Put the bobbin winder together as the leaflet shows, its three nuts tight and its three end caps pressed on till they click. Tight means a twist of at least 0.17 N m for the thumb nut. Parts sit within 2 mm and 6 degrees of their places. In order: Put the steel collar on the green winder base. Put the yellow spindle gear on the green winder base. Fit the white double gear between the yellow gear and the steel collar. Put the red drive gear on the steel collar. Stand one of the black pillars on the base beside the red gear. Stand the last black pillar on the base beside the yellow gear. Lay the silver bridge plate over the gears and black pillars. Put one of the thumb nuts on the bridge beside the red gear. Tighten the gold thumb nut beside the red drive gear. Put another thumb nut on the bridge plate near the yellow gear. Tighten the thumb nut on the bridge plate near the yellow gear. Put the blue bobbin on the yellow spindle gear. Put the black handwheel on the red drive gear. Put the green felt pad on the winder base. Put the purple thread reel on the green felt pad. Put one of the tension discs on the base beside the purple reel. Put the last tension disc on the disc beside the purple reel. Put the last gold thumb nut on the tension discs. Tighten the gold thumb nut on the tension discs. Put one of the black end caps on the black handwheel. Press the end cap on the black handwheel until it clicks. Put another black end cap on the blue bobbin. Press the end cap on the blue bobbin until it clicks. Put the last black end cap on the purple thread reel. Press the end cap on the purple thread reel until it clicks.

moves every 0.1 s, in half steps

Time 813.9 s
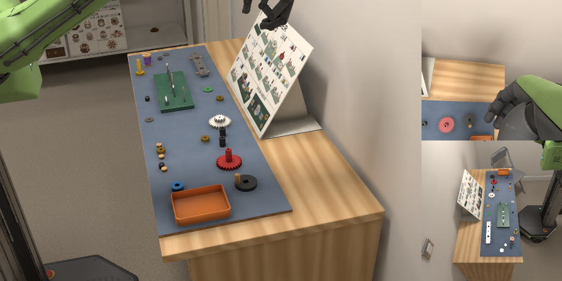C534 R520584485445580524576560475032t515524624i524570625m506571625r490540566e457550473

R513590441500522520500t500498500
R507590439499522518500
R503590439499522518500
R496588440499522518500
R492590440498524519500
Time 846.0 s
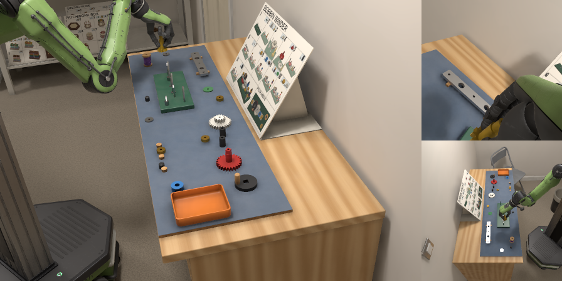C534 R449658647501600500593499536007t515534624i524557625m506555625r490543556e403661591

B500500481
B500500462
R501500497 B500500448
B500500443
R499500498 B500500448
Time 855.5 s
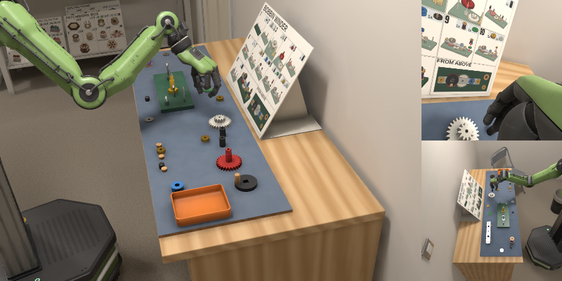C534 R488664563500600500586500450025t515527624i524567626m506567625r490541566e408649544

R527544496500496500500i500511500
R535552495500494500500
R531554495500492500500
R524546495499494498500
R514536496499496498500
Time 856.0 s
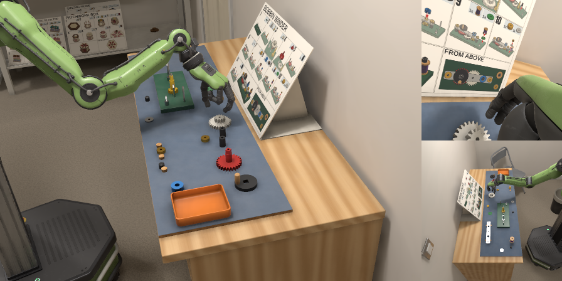C534 R496677562499600500589500454047t515516624i524578626m506578625r490541566e408650545

R506526499
R500514500500498500500
R500504500
R500500500
hold
hold
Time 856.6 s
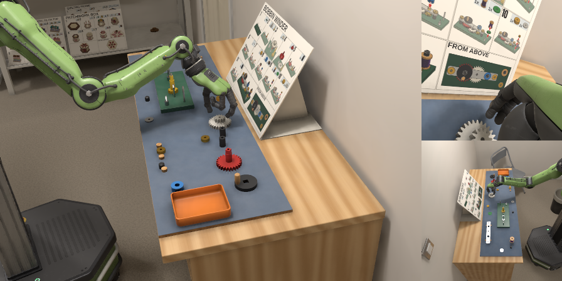C534 R497680562500600500590500456047t515516624i524578626m506578625r490541566e408651546

R500508500
R499518498501498497500
R497522499
R498520501500498500500
R501516502
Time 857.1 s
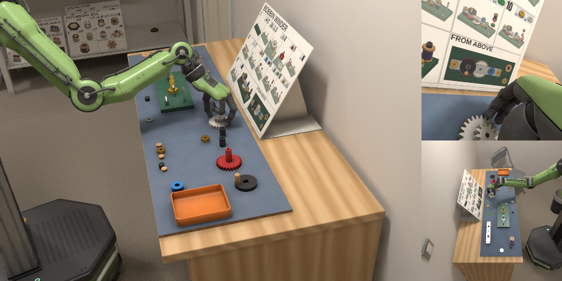C534 R496685562500600500590500457047t515516624i524578626m506578625r490541566e406652545

R501512502500498500500
R500506500
hold
R500500500
hold
Rt500505500i500495500m500496500
Rt500506500m500495500
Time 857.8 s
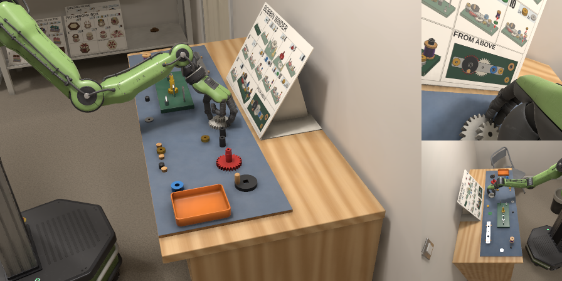C534 R497686562500600500590500457045t515517624i524577626m506577625r490541566e406652545

Ri500494500m500495500
Rt500504500i500494500m500495500
Rt500504500i500494500m500495500
Rt500499500i500494500m500495500
Ri500494500m500495500
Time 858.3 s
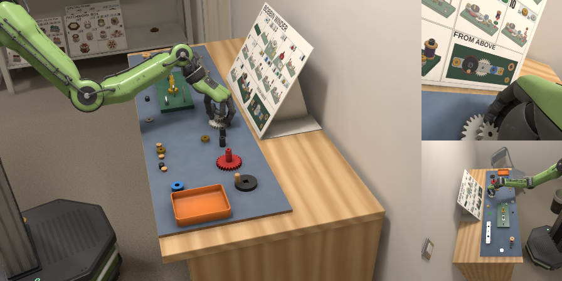C534 R497686562500600500590500457031t515522625i524568626m506569625r490541566e406652545

Ri500499500m500495500
Rm500495500
Rt501503500i500497499m500500499
Rt501509499i500494499m500498499r500500499
Rt501515497i499492498m500496498r500500497
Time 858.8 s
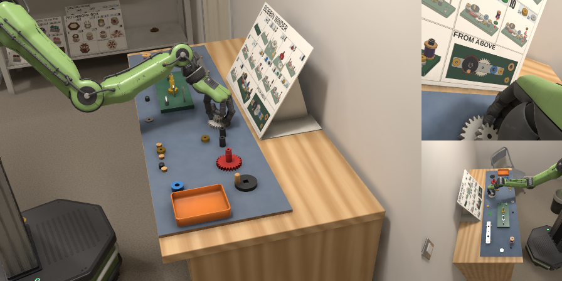C534 R497686562500600500590500457030t515520625i524565626m506566625r490541565e406652545

R500498500t501517497i499492498m500494498
R499490503496492500500t501515497r500500497
R497480503490484498500t501515497i499491498m499493498r500500497
R494468507488480499500
R492458512487478500500t502513497m500494498r500500497
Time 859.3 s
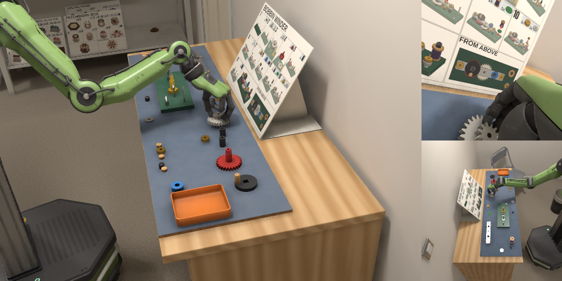C534 R496682562501600495594497466027t514522624i524564626m506565625r490541561e405652545

R489458523489480501500t502511498i499493498m500495498
R482464533492480502500r500501497
R477468537495480503500
R476470538495482503500r500501498
R474476539495480503500
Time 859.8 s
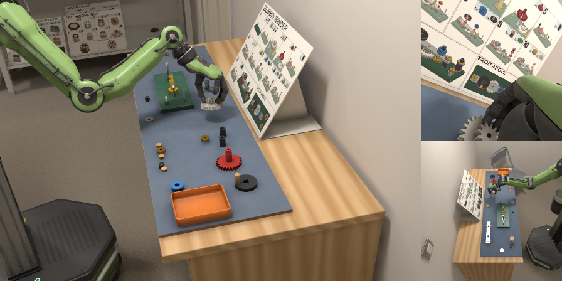C534 R491673569502599487599496484028t514522624i524564626m506565625r490542557e405653547

R474482543495480503500
R472484544496480502500m500496499r500501499
R469484547496478502500
R461478562496472502500
R451472575497466503500
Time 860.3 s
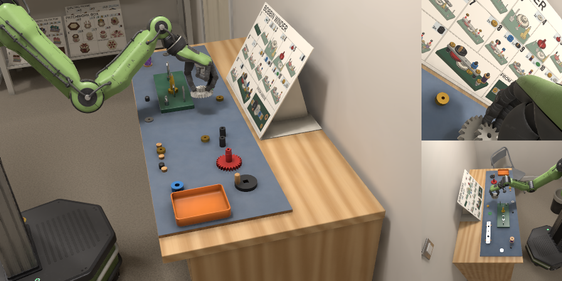C534 R483668582504599484600497505028t514522624i524564626m506565625r490543555e403656553

R448468583499466503500
R446468584502466504500t502513497i498492497m500495498
R446470582504470505500t502514497
R447470582506472504500t502514497i498490497
R447468582511476504500
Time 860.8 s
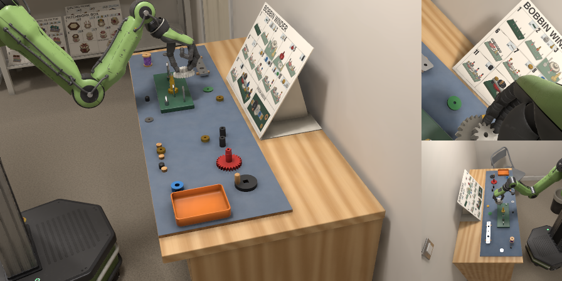C534 R469660603505599487594499534025t515524624i524564625m506563624r490543555e399660569

R447470582512480508500
R447482580515484509500
R450500574517486508500
R466534551511492506500
R483562525506496504500
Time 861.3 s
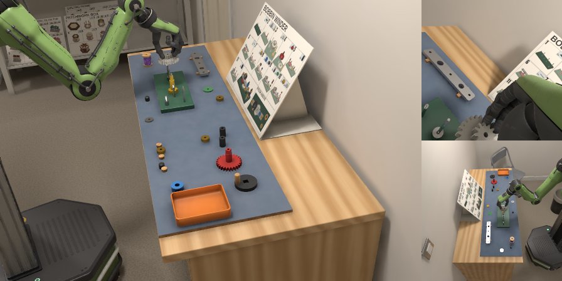C534 R457658622501600499588499547025t515524624i524564626m506563624r490543555e391661583

R493566510
R497550503
R498536501
R500524500
R500512500
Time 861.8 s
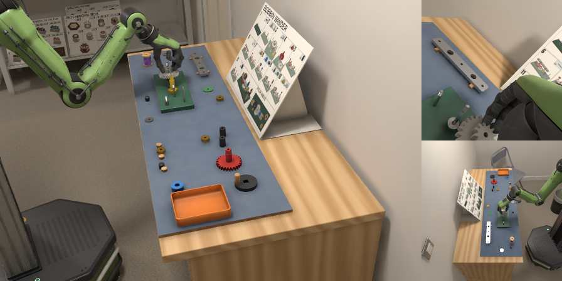C534 R456671623500600500588500547025t515524624i524564626m506563624r490543555e384665581

hold
hold
hold
R500490500503502501500
R500480500503506501500
R502466499503506503500
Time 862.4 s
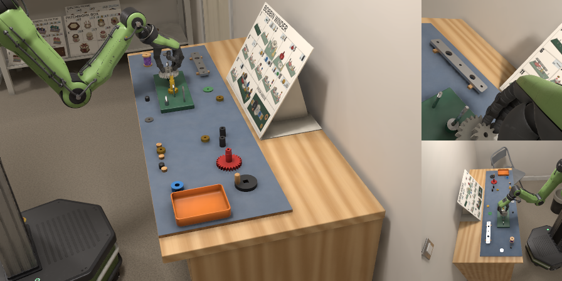C534 R456669623500600502589499546025t515524624i524564626m506563624r490543555e385665581

R501456506
R495452531503490501500
R489454558500478500500
R489468562500474500500
R490484551500478500500
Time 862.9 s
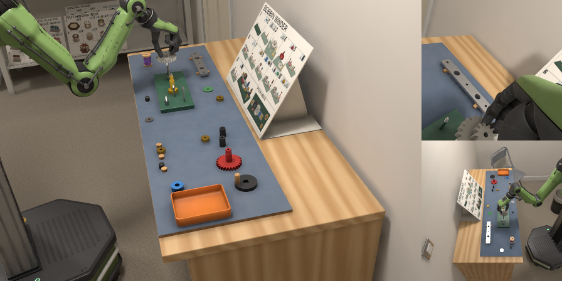C534 R454659632499600503584500555024t515524624i524564626m506563624r490543555e389660591

R494496529500488500500
hold
hold
hold
B500500498
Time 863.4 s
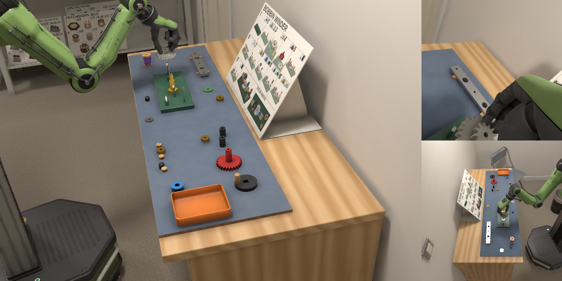C534 R454658636498600503581500559024t515524624i524564626m506563624r490543555e389659594

B500500488
B500500473
B500500460
R500500496t503514497i498489497 B500500460
R499500498 B500500473
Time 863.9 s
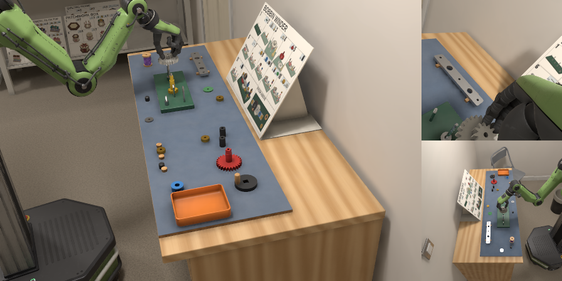C534 R457658622499600503586500551024t515524624i524564626m506562624r490543555e389659587

hold
R500498504
hold
R500500500
hold
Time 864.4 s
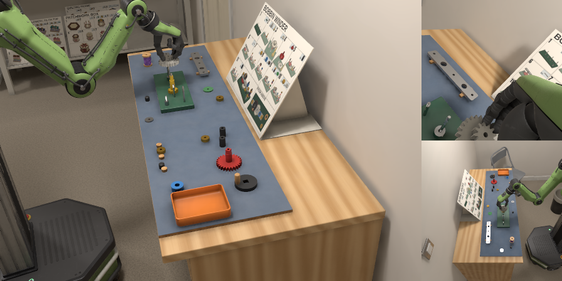C534 R457658620499600503587500550024t515523624i524564626m506562624r490543555e388659585

Rm500498500
hold
hold
hold
R499510503
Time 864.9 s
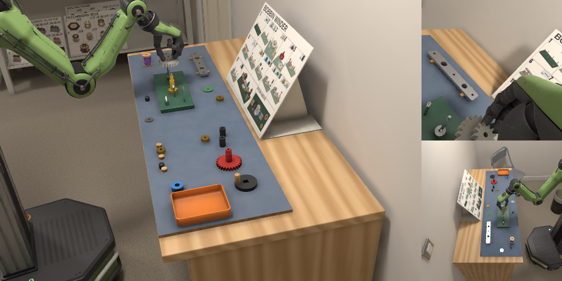C534 R457658620499600503587500550025t515524624i524564626m506563625r490543555e388659585

R498522505500498500500
R497536508
R498544510
R499540507
R498530505
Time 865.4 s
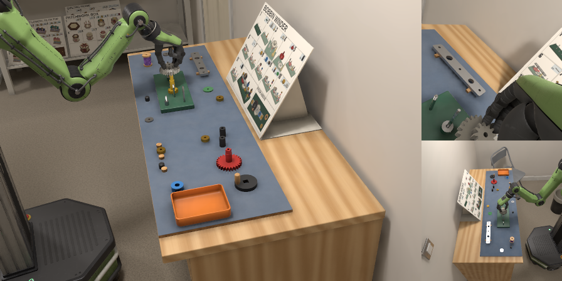C534 R457667621498600503586500551025t515524624i524564626m506563625r490543555e384662585

R499522503500500500500
R499514503
R500508500
hold
hold
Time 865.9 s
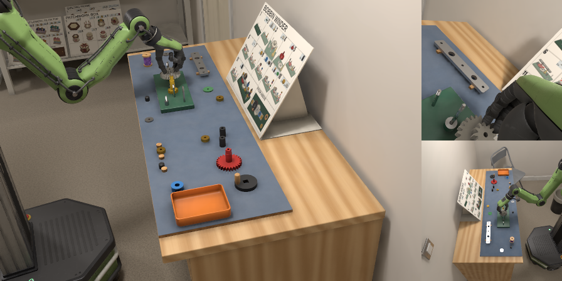C534 R457671622498600503586500551025t515524624i524564626m506563625r490543555e382663584

hold
R498500501
R498504501501500497500
R500508500
R500510500
R500510500
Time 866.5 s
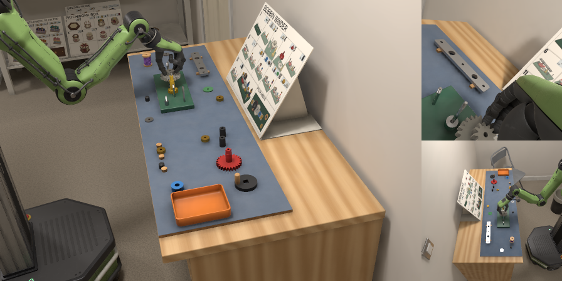C534 R457672622500600504586499551025t515524624i524564626m506563625r490543555e381664584

R500512500
R500512500
R500512500
R500510500
R500510500
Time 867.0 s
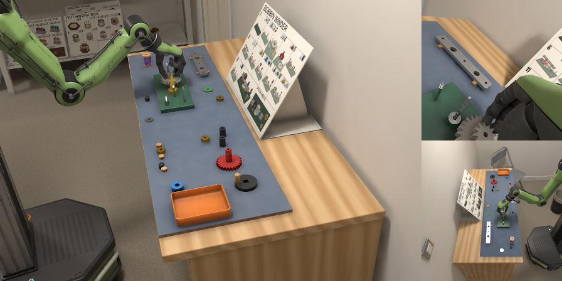C534 R457676622500600504586499551025t515524624i524564626m506563625r490543555e379664583

R500512500
R498512501
R500512500
R500510500
R500510500499500498500
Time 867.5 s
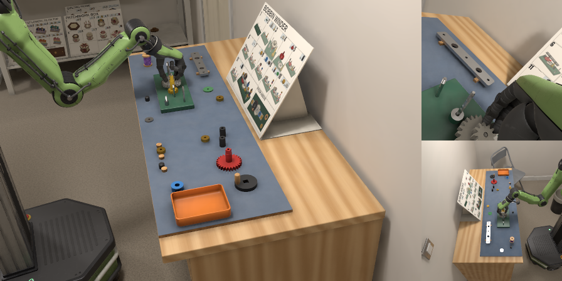C534 R457679622500600503586498551025t515524624i524564626m506563625r490543555e378665583

R500512500
R500512500
R500508500
hold
hold
Rt502509498i498492497m500499499
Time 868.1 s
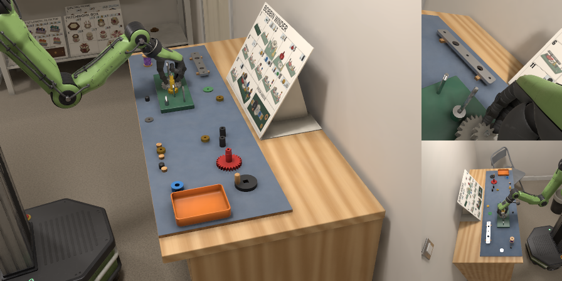C534 R457681622500600503586498551024t515524624i524564626m506563625r490543555e377666582

R500498500t500503500i499498500m500499500
Rt500499500i500501500m500501500
R500496500t500498500i500502500m500502500
R500484500500498500500t500497500i500503500m500504500
R500464500t500496500i500505500m500506500r500500501
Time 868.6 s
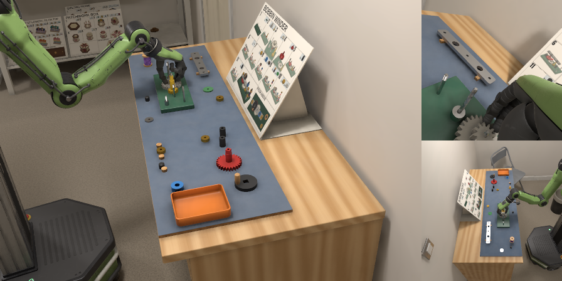C534 R457679622500600503586498551030t515521624i524567626m506565625r490543555e378665582

R502440499t500495500i500510499m500510500r500498505
R505424491498502501500t500498500i500508499r500497506
R517432461498514501500i500504500r500498506
R526454433498528501500t500501500r500500505
R526480428500530500500r500500504
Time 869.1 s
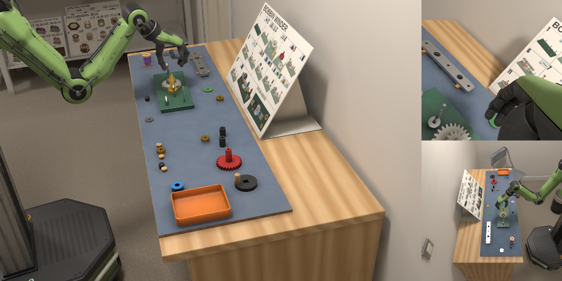C534 R460664614500600502590499543043t515518624i524576626m506575625r490540563e387662580

R523496441500526500500i499500500
R520504449498522501500
R521504451498522501500r500500501
R520504449500522500500
R519504447500522500500
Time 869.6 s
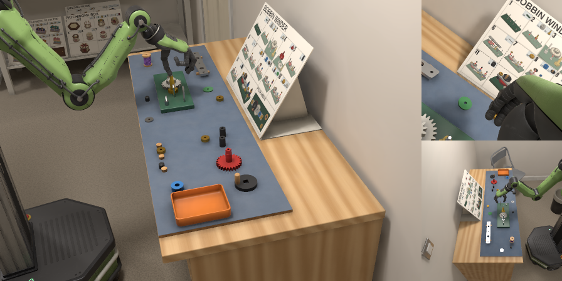C534 R466664600500600502598499522042t515518624i523576626m506575625r490540566e391662569

R519504447500522500500
R520504449500522500500
R520504449500522500500
R520504449498522501500
R520504449498522501500
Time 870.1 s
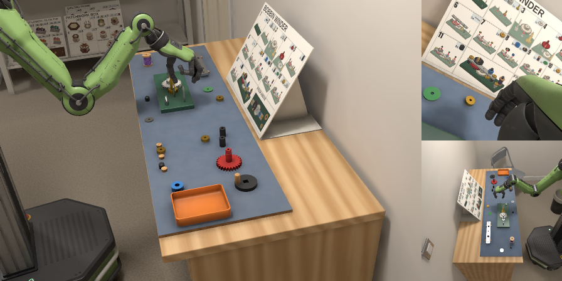C534 R471665587501600502600499502042t515518624i523576626m506575625r490540566e394661559

R519504450500522500500
R519504450500522500500
R518504448500522500500
R519502447498522501500
R520502449498520501500
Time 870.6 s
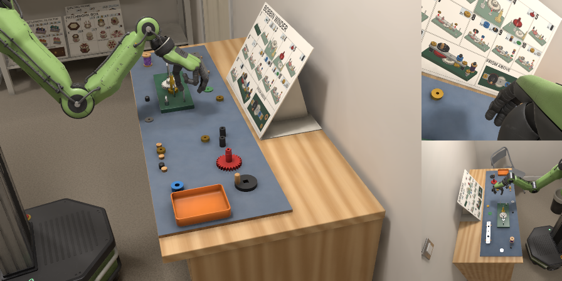C534 R476666574500600501598500481042t515518624i523576626m506575625r490540566e397658550

R520504449499520498500
R519504450499522498500
R518504448500522500500
R519502450500520500500
R520502449498520501500
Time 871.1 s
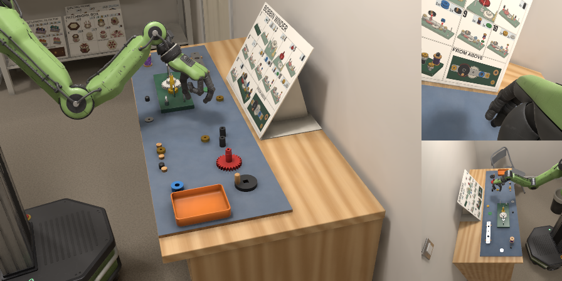C534 R481667561501600501593500463042t515518624i523576626m506575625r490540566e399655542

R520502449500520500500
R520504449500520500500
R519504445500522500500
R526504428500526500500
R533506410498532501500
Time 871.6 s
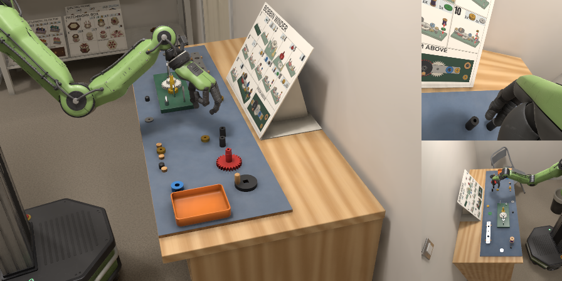C534 R488668546500600500583500445042t515518624i523576626m506575625r490540566e403650536

R537508399498534501500
R539508398500532500500
R539506398500528500500
R536506402499522498500
R529510416497514499500
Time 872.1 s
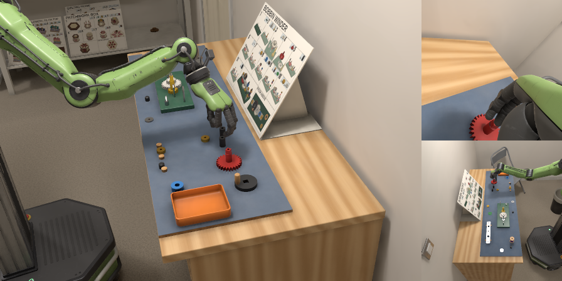C534 R498670520499600501566501425042t515518624i523576626m506575625r490540566e410639530

R523512434499508498500
R514516458499504498500
R505520478
R500514491
hold
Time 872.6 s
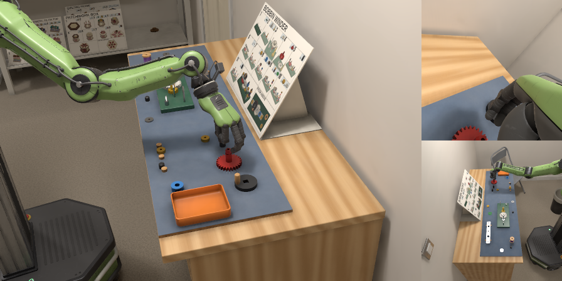C534 R502675509500600500562500422042t515518624i523576626m506575625r490540566e412636528

hold
hold
hold
R499508503t500504500i500495500m500496500
R499518503500498500500i500497500m500499500
R499532503500496500500t501509499i500495499m500497499r500500498
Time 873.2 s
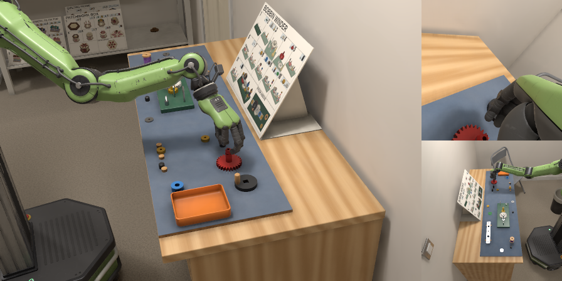C534 R502676510500600500563500422037t515521624i523572626m506573625r490540566e412637528

R500538500500496500500t500501500i500498500m500499500r499500500
R500536500501496502500t500505499i500496499m500497499r500500499
R500526500500496500500t499499500i501500500m500498500r500500501
R501516502t500503500i500498500m500499500
R498512501500498500500t500498501i500501501m500500501
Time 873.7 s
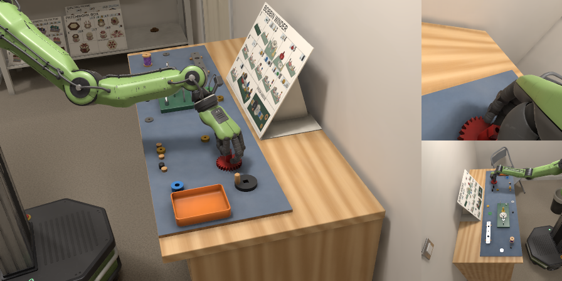C534 R502684510500600500565500424029t515525624i524569625m506570624r490540566e411638529

Ri500501500
hold
Rt500499500
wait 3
Rt500506500i500496500m500495500
hold
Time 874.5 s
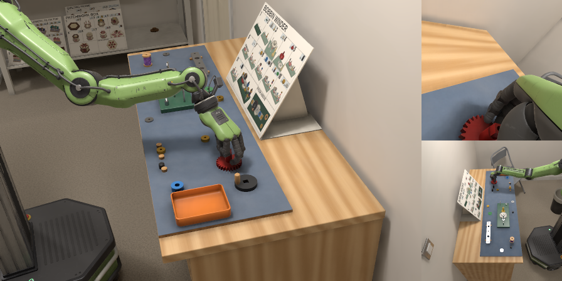C534 R502685510499600500566500425027t515526625i524568625m506568625r490540566e411638529

Rt500505500i500496500m500495500
Rt500505500i500495500m500495500
Rt500504500m500495500
Rt500505500i500495500m500495500
Rt500505500i500495500m500495500
